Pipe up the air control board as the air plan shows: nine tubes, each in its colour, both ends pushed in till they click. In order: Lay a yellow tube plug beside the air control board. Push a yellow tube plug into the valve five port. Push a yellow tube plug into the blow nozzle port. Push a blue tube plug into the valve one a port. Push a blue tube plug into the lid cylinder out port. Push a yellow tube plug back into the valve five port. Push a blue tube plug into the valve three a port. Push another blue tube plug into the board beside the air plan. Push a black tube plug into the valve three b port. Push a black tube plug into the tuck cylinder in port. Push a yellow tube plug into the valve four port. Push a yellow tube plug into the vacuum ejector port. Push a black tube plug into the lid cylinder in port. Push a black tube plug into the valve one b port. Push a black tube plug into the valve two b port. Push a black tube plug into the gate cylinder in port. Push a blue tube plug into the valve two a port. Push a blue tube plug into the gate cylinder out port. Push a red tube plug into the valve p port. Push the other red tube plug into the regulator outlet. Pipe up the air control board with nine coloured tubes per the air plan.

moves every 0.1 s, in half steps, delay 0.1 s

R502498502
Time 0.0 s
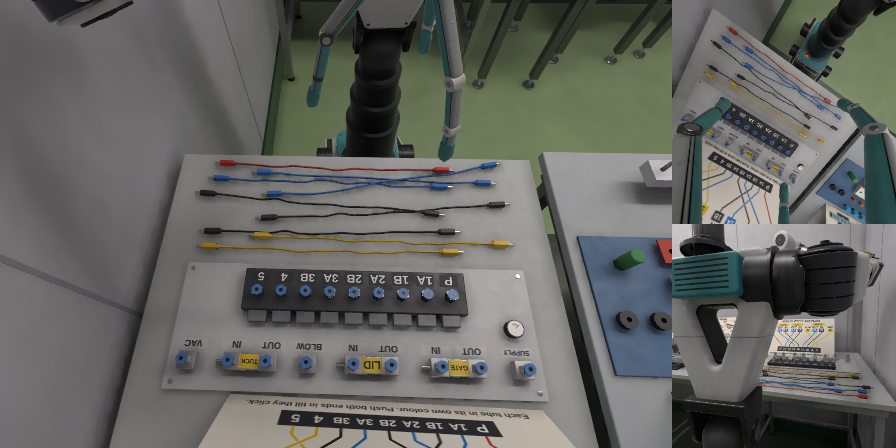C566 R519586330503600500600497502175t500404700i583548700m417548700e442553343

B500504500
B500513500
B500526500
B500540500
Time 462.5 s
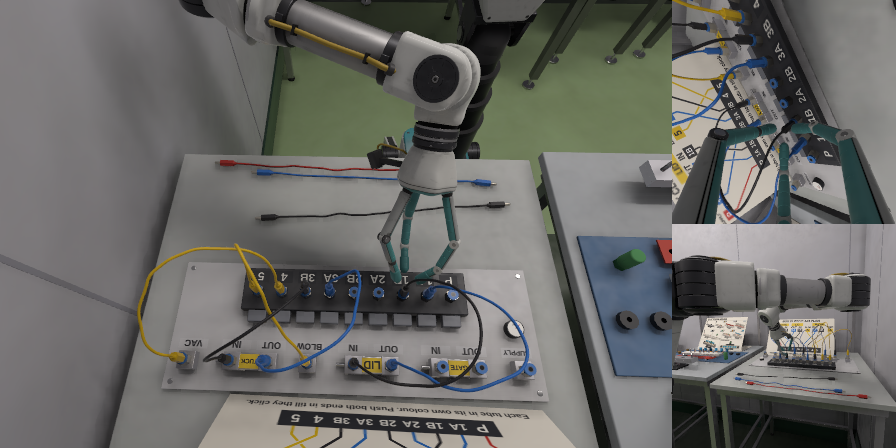C566 R530644295492577436585538535026t500480700i517510700m483510700e460576381

R500490516
R502490516
R502490516
R502490514
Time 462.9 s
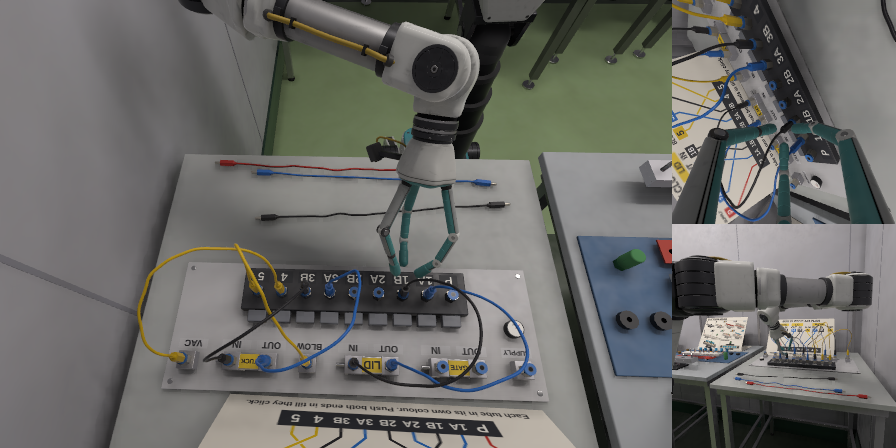C566 R530643297492577436585538535026t500480700i517510700m483510700e459576383

R502488514
R502488514
R500488514
R500490514
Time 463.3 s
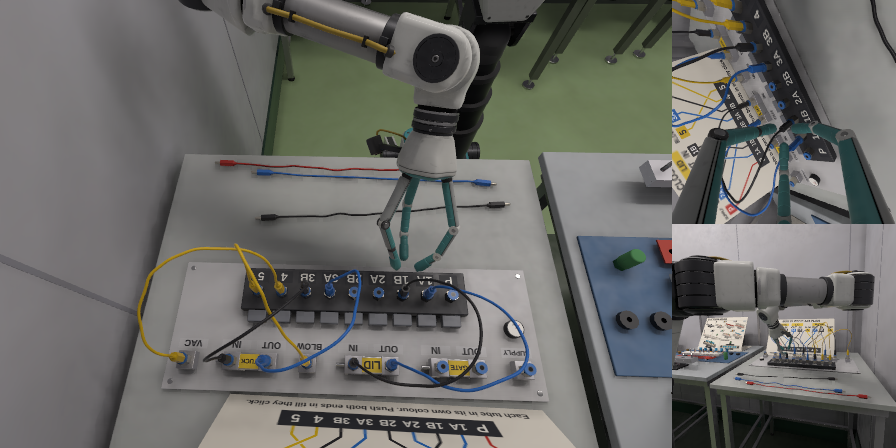C566 R530641299492577436585538535026t500480700i517510700m483510700e458575383

R500490514
R502490514
R502488514
R502488514
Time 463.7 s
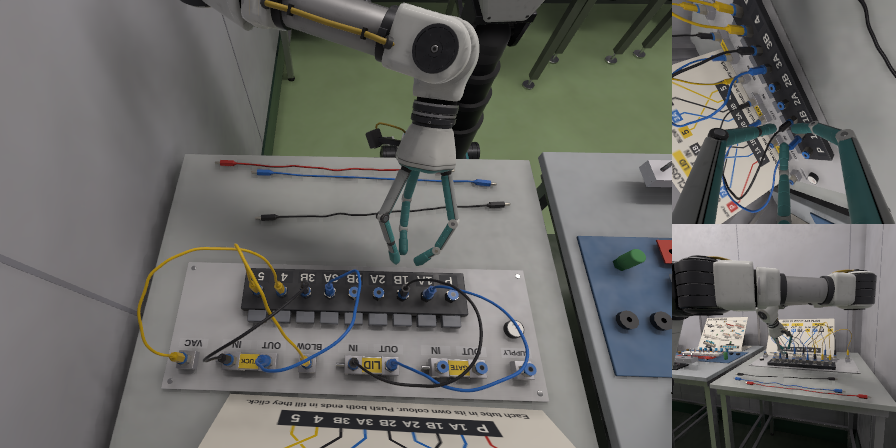C566 R530640301492577436585538535026t500480700i517510700m483510700e458575385

R503490512
R503492508
hold
hold
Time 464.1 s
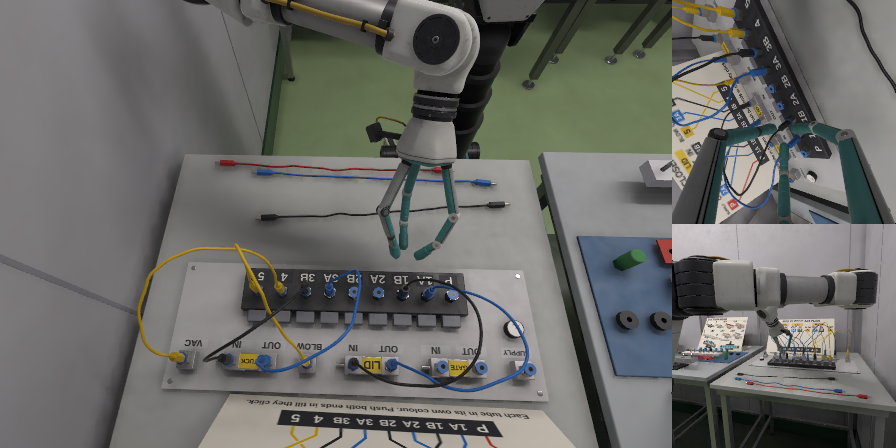C566 R530639303492577437585538535026t500480700i517510700m483510700e457575386

hold
R497494512504496504500t500501500i499499500m501499500
R492492521507492507500
R484488536513486512500t500506498i494496498m506496498
R477486546518482516500t500503500i498499500m502499500
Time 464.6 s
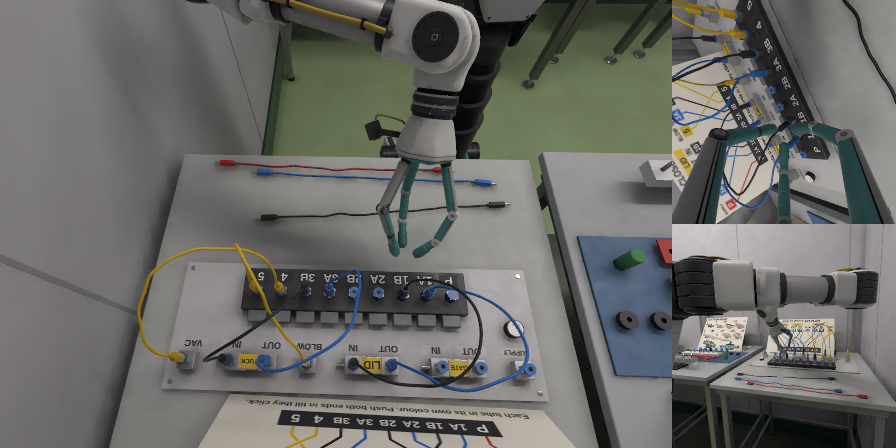C566 R529638305492578438584539539024t500481700i516509700m484509700e456574388

R472486551522478521500t500504499i495497499m505497499
R468486551526476523500t500500501i501501501m499501501
R466488548528474523500
R465490544528474523500
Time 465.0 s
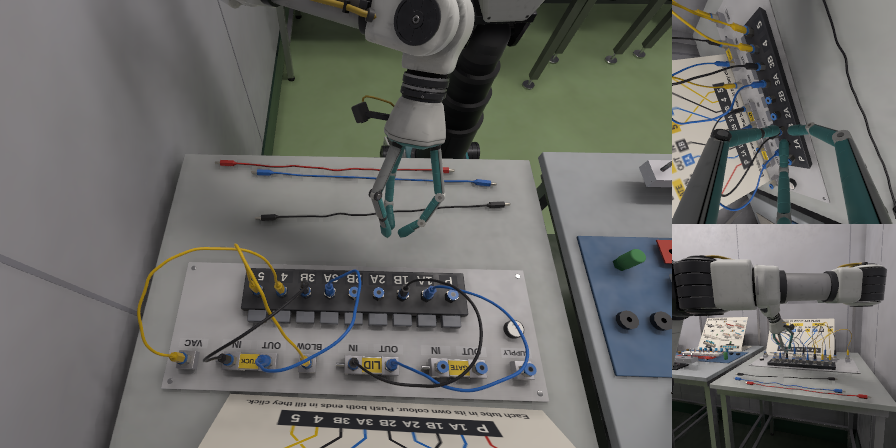C566 R523637313490584447573543554016t500485699i512507699m488507699e454572393

R466492536528474523500
R468494531526472523500
R469498525525472525500
R469500523525474525500
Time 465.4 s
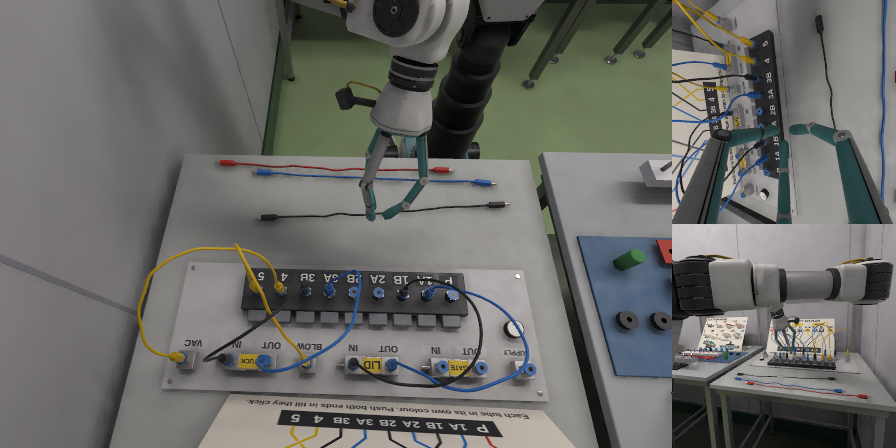C566 R517636320486590459557542571018t500485700i513508700m487508700e453571395

R469500521527474525500e500490496
R467500520527474525500
R468502518528474523500
R468504516526474523500
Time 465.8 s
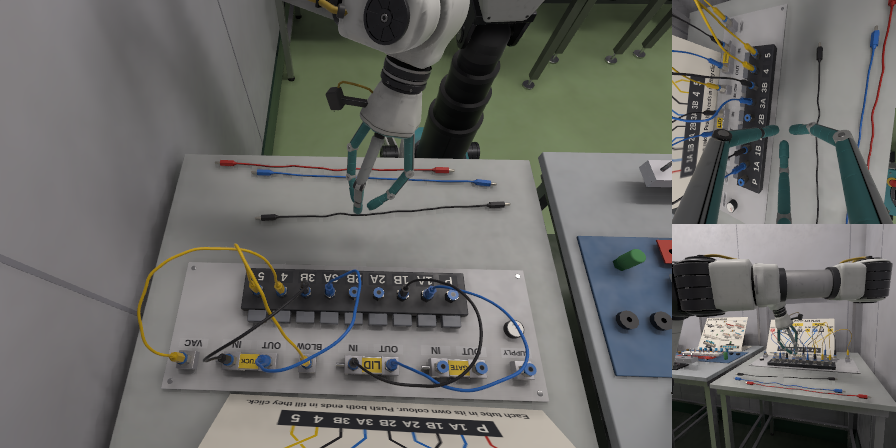C566 R511637323478593470539537584018t500485700i513508700m487508700e453570394

R468506514526474523500
R466506514525474525500
R464506514527474525500
R464508512527474525500
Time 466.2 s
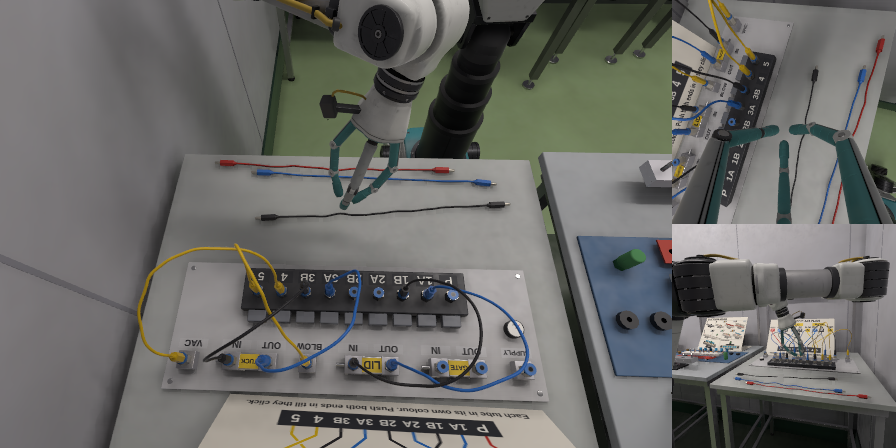C566 R505638326471593478524529593018t500485700i513508700m487508700e454570392

R467508510526474523500
R467510510526474523500
R467510510525474525500
R467512510525472525500i499500500m501499500
